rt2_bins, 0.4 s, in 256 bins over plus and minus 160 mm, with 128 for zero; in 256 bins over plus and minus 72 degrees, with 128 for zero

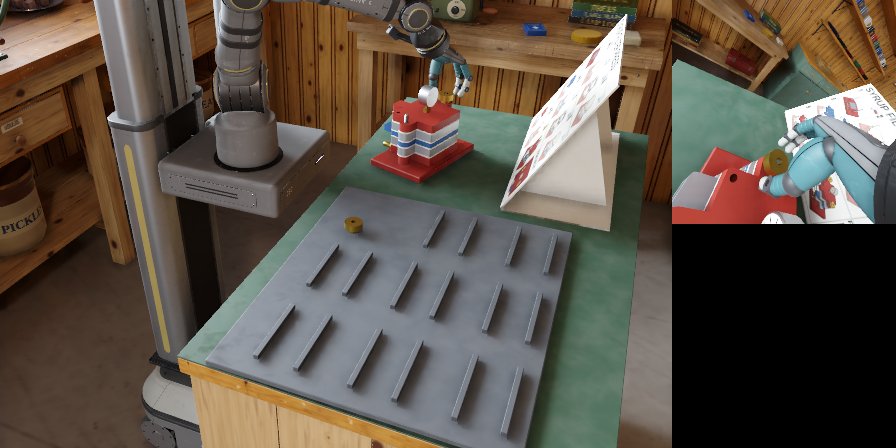R 439 181 124, 0 0 -100, 63 78 0, 47, tips 13 10 104, 18 69 106, 3 69 105. Base. Camera 728 -1111 657, -32 77 -55, 92 38 -1

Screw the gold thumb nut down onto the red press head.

0 128 128 128 128 128 186 107 128 128 128 128 128 128 128 128 128 128 128 128
